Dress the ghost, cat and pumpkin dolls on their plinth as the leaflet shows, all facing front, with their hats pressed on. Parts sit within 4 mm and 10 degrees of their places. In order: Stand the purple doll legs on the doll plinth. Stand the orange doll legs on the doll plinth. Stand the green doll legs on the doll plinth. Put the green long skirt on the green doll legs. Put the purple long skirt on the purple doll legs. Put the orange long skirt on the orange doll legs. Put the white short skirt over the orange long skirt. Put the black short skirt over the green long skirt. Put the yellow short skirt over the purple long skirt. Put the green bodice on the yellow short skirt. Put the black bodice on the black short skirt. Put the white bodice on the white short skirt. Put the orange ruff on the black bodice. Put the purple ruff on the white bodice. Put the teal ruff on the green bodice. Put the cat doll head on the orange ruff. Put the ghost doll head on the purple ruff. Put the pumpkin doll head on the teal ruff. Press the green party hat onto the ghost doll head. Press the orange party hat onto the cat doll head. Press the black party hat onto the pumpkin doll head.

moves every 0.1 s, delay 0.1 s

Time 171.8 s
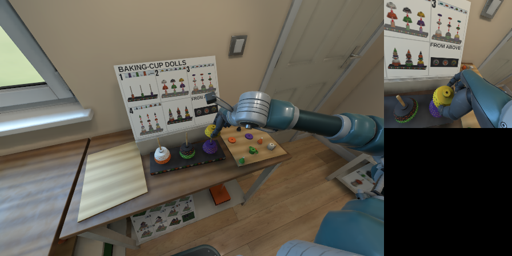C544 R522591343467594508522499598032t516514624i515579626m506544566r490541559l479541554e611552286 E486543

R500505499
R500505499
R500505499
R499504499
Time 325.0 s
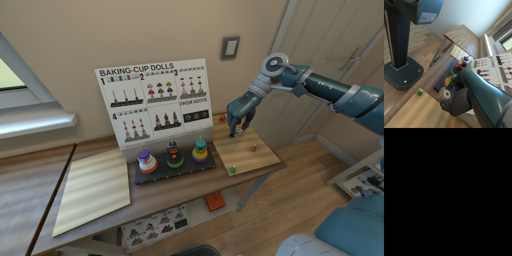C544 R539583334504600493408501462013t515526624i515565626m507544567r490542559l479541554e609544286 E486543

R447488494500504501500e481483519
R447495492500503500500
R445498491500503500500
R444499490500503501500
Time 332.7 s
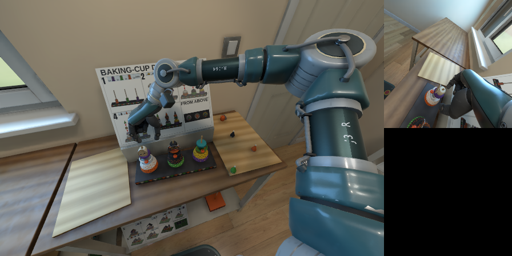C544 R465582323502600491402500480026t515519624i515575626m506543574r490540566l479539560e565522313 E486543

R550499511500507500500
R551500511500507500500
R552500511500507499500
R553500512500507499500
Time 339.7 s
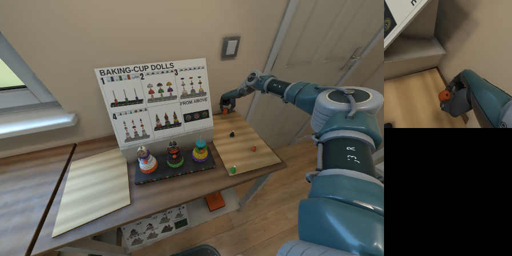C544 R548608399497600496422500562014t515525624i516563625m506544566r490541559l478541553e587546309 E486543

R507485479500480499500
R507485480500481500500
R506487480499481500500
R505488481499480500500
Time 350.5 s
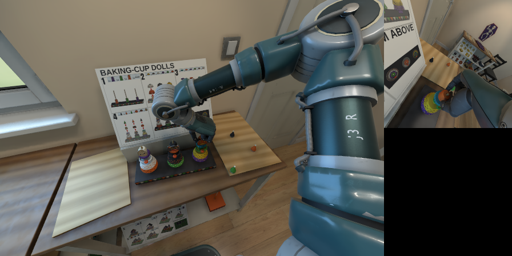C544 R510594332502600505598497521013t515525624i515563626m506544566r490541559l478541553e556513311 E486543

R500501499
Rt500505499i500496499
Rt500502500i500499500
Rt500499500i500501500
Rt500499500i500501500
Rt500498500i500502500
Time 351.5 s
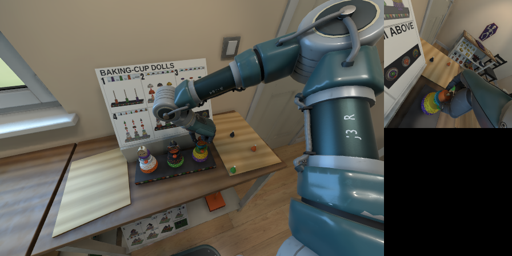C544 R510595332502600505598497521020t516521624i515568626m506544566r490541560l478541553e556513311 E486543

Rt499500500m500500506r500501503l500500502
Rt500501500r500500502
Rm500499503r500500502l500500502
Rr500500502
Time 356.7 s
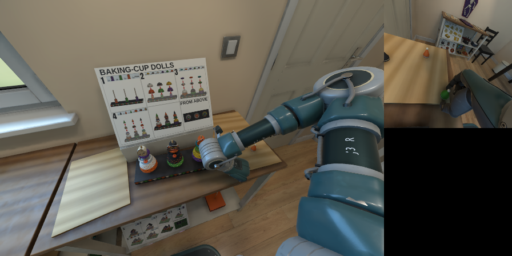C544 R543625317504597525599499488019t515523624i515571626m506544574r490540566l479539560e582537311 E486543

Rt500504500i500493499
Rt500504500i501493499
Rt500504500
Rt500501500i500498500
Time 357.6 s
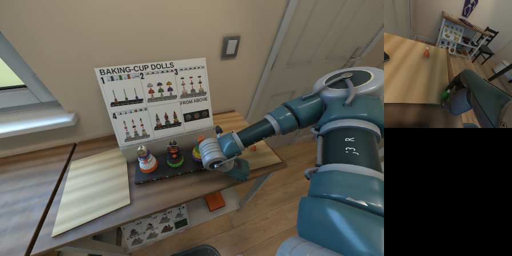C544 R543625317504597525599499488010t515529624i515564625m506544572r490540563l479539557e582537311 E486543

Rm500500497r500501498
Rl500501499
hold
hold
R500495499
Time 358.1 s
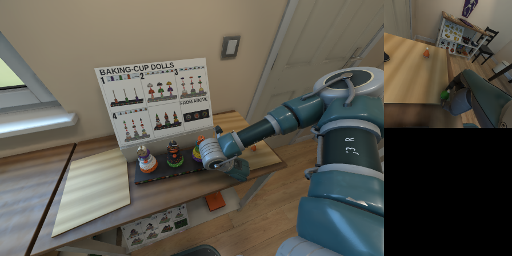C544 R543625317504597525599499488010t515529624i515564625m506544568r490541561l479540555e582537311 E486543

R500490499
R500481499
R499473499
R497464500e509480487
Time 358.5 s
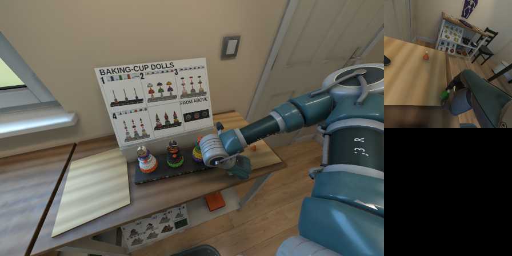C544 R543620317504597525599500488010t515529624i515564625m506544568r490541561l479540555e584535309 E486543

R494457503500499500500e507477486
R488453507500497500500e502476488
R482452511500495500500e496476491
R473456513500494500500e485476497
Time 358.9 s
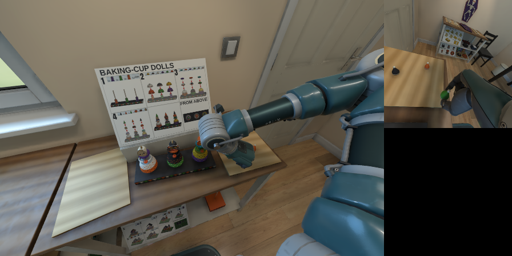C544 R539602319502597525600500491010t515529624i515564625m506544568r490541561l479540555e586526304 E486543

R465461513500494500500t501506499i501495499e476477503
R459466513500493500500i501494499e467472503
R457470512501493500500m500500499r500500499l500500499e462469501
R452480506501493500500e457476504
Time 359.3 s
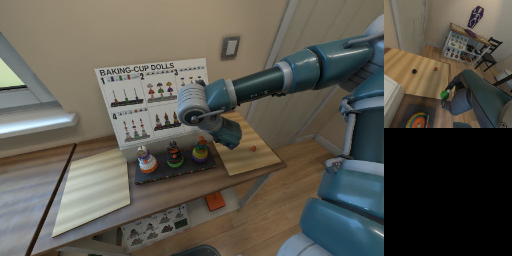C544 R524585325500597525600500500010t515529624i515564625m506544568r490541561l479540555e576514304 E486543

R447489500500493500500t500505499i500495499e450479504
R445495497500494500500e446481502
R445496495501494501500t501506499i501494499e448487502
R445497493500494501500i501494498e451495503
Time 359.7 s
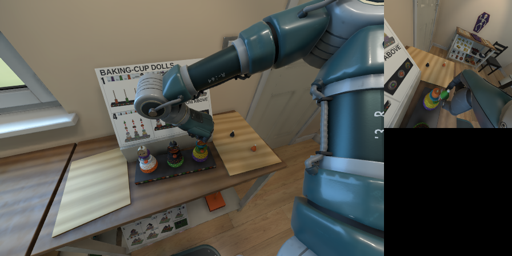C544 R502581326498597525600500510010t515529624i515564626m507544567r490541560l479540554e554504305 E486543

R445498492500494501500e451500502
R446500493500495501500r500501499
R448501493500495500500
R453502494500496500500
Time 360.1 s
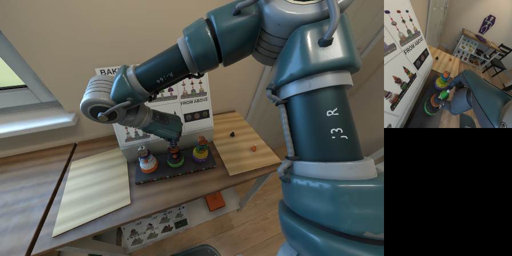C544 R479580323496597524599500517010t516529625i515563625m507544567r490542559l479540554e533503306 E486543

R459502495501497501500
R465503495501498501500
R470504494e476517505
R476505494i501495499e482523511
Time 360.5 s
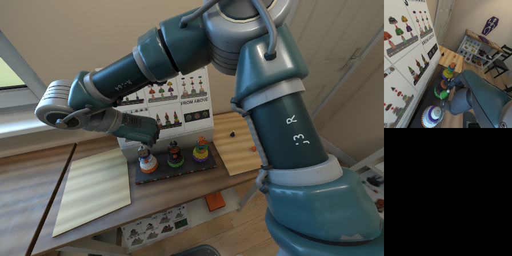C544 R462581321495597525598500521010t516529625i515563625m507544567r490542559l479540554e517507305 E486543

R483506495500499500500t500505499i500496499r500500501e487523511
R490506496e493517508
R497506497m500500501r500499501l500500501e498513507
R500504499
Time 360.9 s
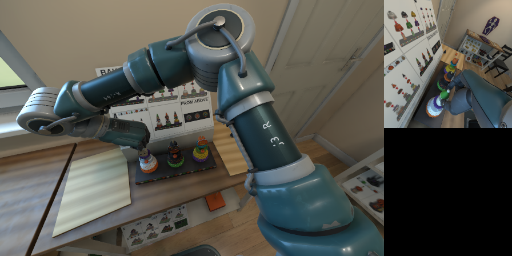C544 R456584320495597524598500522010t516529625i515564625m507544567r490542560l479540554e511515308 E486543

hold
hold
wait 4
R500500498500500501500e501505503
R500501497e502508505
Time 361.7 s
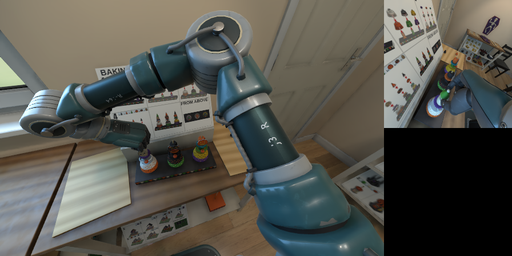C544 R456585320494597524598500522010t516529625i515564625m507544568r490541560l478540555e511517309 E486543

Re501510506
R499501498499500500500
hold
R500500498
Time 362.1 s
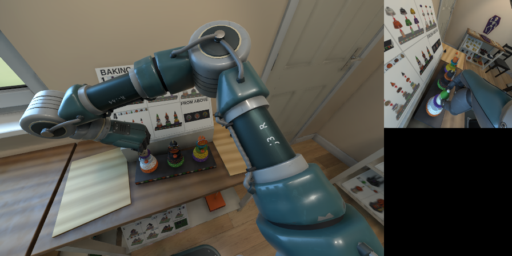C544 R456585319494597524598501522010t516529625i515564625m507544568r490541560l478540555e511520311 E486543

hold
hold
hold
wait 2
R500501499e501508504
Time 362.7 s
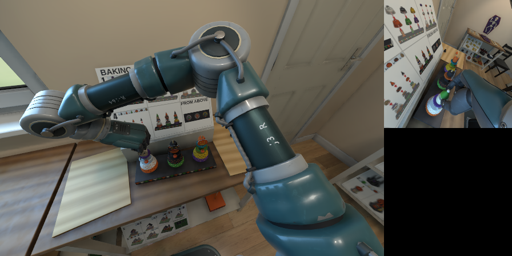C544 R456585319494597523598501522010t516529625i515564625m507544568r490541560l478540555e511520311 E486543

R500502499e501512507
R500503499e501512506
R500503499e500510505
R500504498
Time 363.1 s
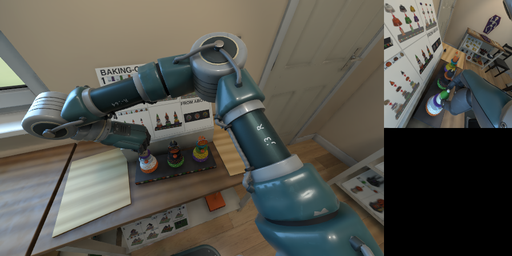C544 R456586319494597523598501522010t516529625i515564625m507544568r490541560l478540555e512523313 E486543

R500504498
R500503498
R500502499
hold
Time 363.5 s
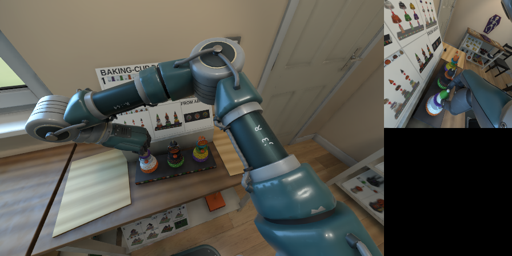C544 R456588319494597523598501522010t516529624i515564625m507544568r490541560l478540555e511526314 E486543

hold
hold
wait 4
R499501499t499507498i501493498
Rt499508498i501492498m500500498r499501499l500500499
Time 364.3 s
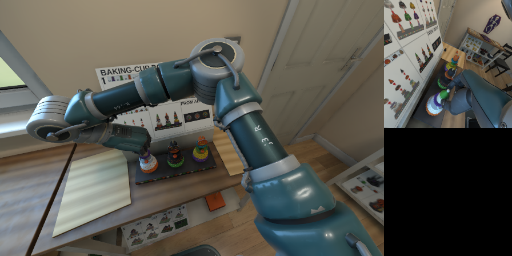C544 R456588319494597523598501522010t515529624i515564625m507544568r490541560l478540555e511526314 E486543

R499502500t500508498r499501498l500501498
R499503500m500500497r500501498
Rt501509498i501491498m500501498r500501498l500501498
R500504499t502510497i502489497m500501498r500501498
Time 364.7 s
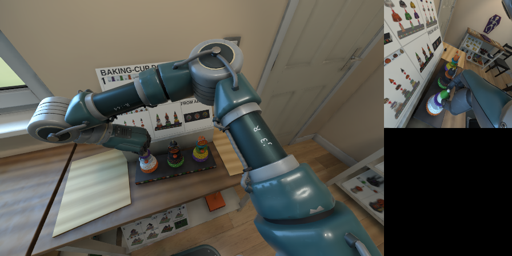C544 R456589319494597523598501522009t514530624i515564625m507544565r490542558l478541553e511526314 E486543

Rt502512497i502488497
R500505499t501513496i502486496m500500499r500500499
R500505500t501515495i502485495r500500499l501500499
R499505500t502517495i503483495m500500499
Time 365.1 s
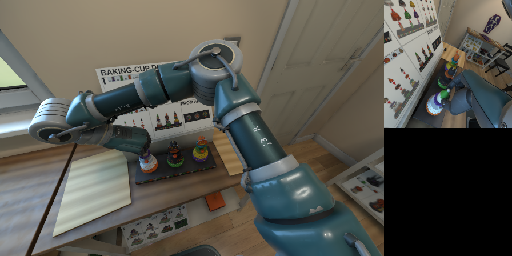C544 R456589319494597524598501522008t515531624i515563625m507545563r490543557l478542552e511526315 E486543

R499505500i503484495
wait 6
Rt501512496i501487496
Rt501509497i501490497
R500504500t501507498i501492498
R499502500t501506499i501494499m500500501
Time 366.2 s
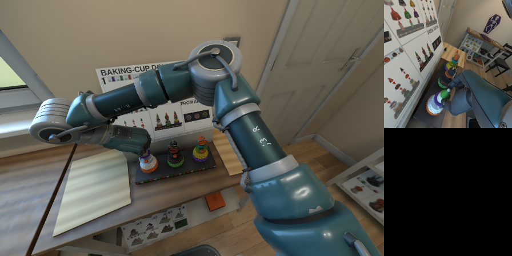C544 R456590319494597524598501522008t515531624i515563625m507545563r490543556l479542551e511527315 E486543

R499500500t501505499i501495499r500500501l500500501
Rm500499502r500499502l500499502
R500499500t501504500i500495499m500499503r500499503
R500498499i500496499m500499503l501499502
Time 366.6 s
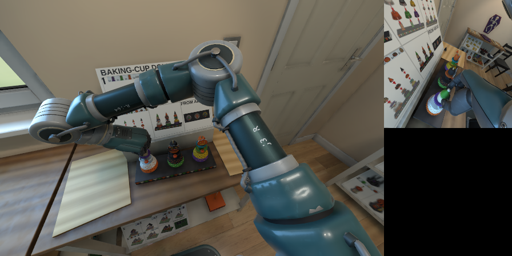C544 R456590319494597523598501522009t515530624i515564626m507544564r490542558l478541552e511527315 E486543

Rt502504500m500500503r500500502l501500502
hold
R500499499t502503499m500500502r500499502l500500502
Rt501503499
Rm499500502
Ri500496499
hold
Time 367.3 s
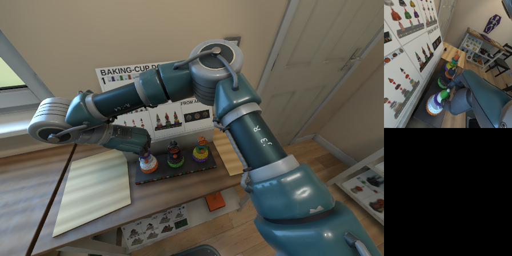C544 R456589319494597523598501522009t515529624i515564626m506543569r490541561l479540556e511526314 E486543

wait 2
R500499499r500500501
R500498499
R500497500
R500497500
hold
R500498499
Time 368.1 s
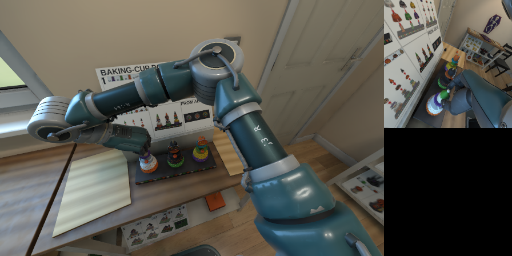C544 R456589319494597523598501522010t515529624i515564626m506543569r490541562l479540556e511526314 E486543

R500498499
R500497499
hold
hold
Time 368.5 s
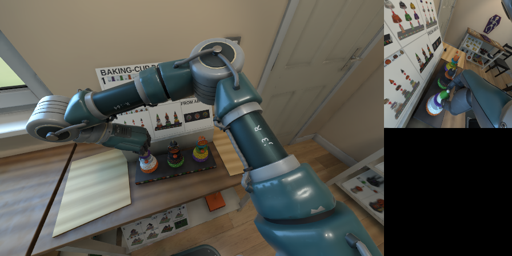C544 R456588319494597523598501522010t515529624i515564626m506543569r490541562l479540556e511526314 E486543

hold
R499500499
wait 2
Rt501502500i500497500
Rt500501500i500499500
Rt500499500i500501500
Rt500498500
Rt500498500i500502500
Rt500497500i500502500
Rt500494500i500506500l500500501
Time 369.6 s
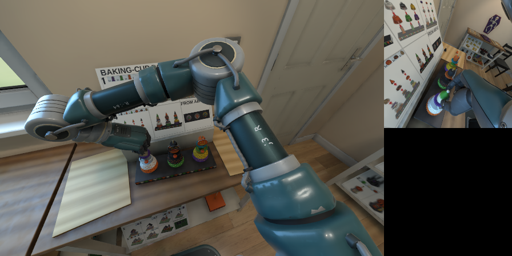C544 R456588319494597523598501522013t515528624i515566626m506544570r490541562l479540556e511526314 E486543

Rt500495500m500500502r500500502l500500502
Rl500499503
Ri500501499m500500502r500500502
Rm500500502r500500502
Rm500500502
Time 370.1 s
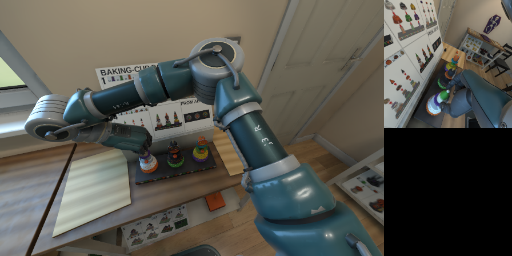C544 R456588319494597523598501522020t515522624i515571625m506544572r490541565l478539559e511526314 E486543

Rm500500502
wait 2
R500493499
R500485499e502490496
R502474499e505479491
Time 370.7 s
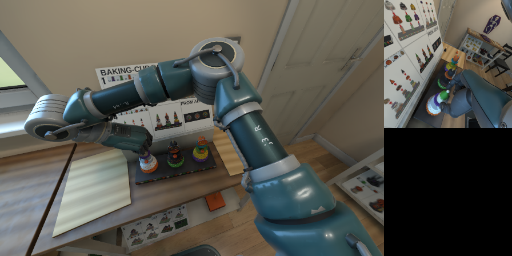C544 R456587319494597523598501522021t515522624i515572625m506543574r490541566l478539559e511525314 E486543

R506467501e510470487
R522472505e523464487
R540484508e537461486
R551494510e545464485
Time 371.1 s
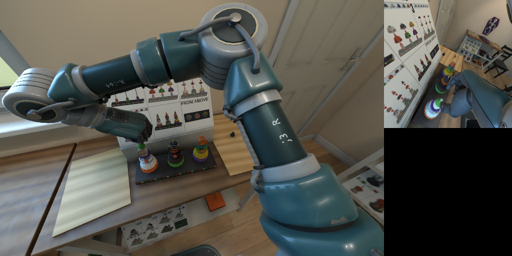C544 R460575320494597524598501522021t515522624i515572625m506543574r490541566l478539559e517513309 E486543

R554498510e548478491
R553500511e547485493
R552501512500500499500e546488491
R551500510e546494491
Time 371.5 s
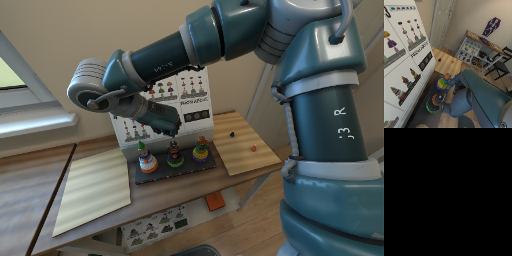C544 R482574325493597523597502522021t515522624i515572625m506543574r490541566l478539559e537502305 E486543

R550499509e548501494
R550499511e549506494
R550501511e549509493
R550505510e548513491
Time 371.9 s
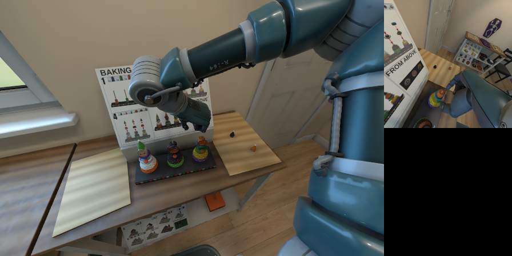C544 R504574330493597523597501522021t515522624i515572625m506543574r490541566l478539559e558501301 E486543

R549509509e546516490
R548516510e545523492
R547522510e544530494
R546526510e542532492
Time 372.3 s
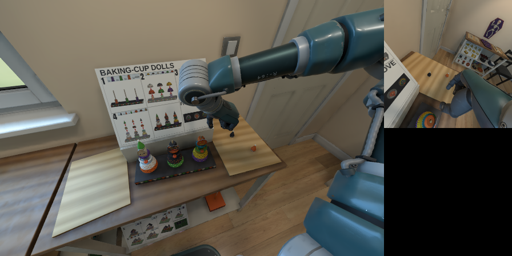C544 R525578335493597523597501522021t515522624i515572625m506543574r490541566l478539559e578508297 E486543

R545526509
R545525508
R546525508e541544483
R546525509e540555480
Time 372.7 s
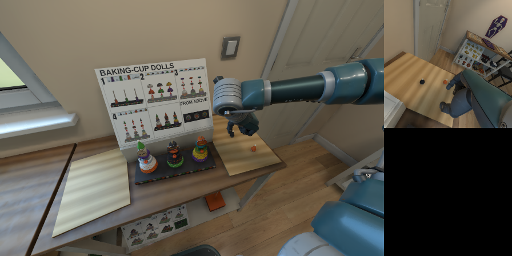C544 R545590340493597523597501522021t515522624i515572625m506543574r490541566l478539559e596522292 E486543

R546525509e536557476
R545524508e530552473
R541523506e523542473
R531527504e514530479
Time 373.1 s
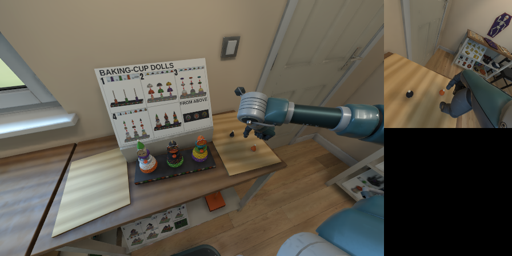C544 R565601344493597523597501522021t515522624i515572625m506543574r490541566l478539559e611544282 E486543

R519530502501500499500e508519488
R508529500e503513496
R502527499e500508500
R499523499
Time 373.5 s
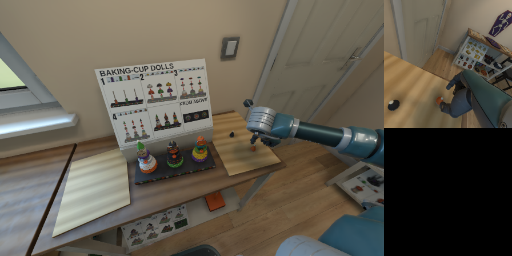C544 R574613345494597523597500522021t515522624i515572625m506543574r490541566l478539559e615554277 E486543

R499517499
R499511498
R499507498
R499503499
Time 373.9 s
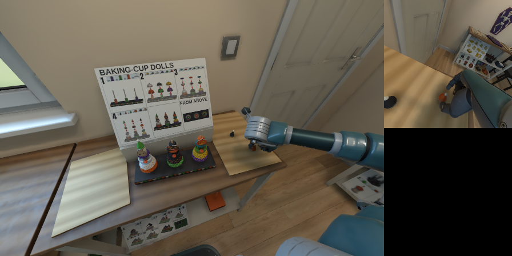C544 R575621345494597524597500522021t515522624i515572625m506543574r490541566l478539559e615554278 E486543

hold
hold
hold
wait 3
R498502499t500502500
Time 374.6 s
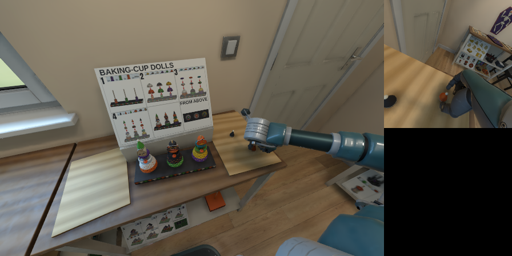C544 R575622345494597524597500522021t515522624i515572625m506543574r490541566l478539559e615554278 E486543

R498504499t500506499i500495500m500500498r500500498l501500499
R498505500t500501500i500500501m500500501r500499500l500500501
R499505500i500499500m500500501r500500501l500500501
R499505499t500497500i500501500r500500501
